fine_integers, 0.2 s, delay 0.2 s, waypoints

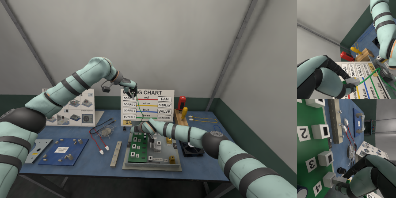R 565 107 72, 61 8 -79, -12 99 0, 1, tips 15 29 104, 14 47 105, 6 38 52. L 568 104 356, 21 -2 -98, -30 95 -8, 0, tips 13 -31 104, 13 -49 105, 5 -37 53. Base. Camera 124 4 643, 82 3 -57, 3 -100 0
56545,10706,7155,-1560,24738,508,86,1498,2900,10426,1378,4713,10520,563,3778,5240,56814,10432,35621,-4559,28946,-787,0,1259,-3072,10443,1325,-4879,10531,546,-3747,5273,0,0,0

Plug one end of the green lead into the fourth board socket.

56632,10756,7423,-1639,24634,654,0,1655,5414,9320,1833,2229,9171,561,3726,5305,56792,10472,35689,-4558,28936,-787,0,1608,-5767,9147,1885,-2246,9155,537,-3744,5343,73,-30,11
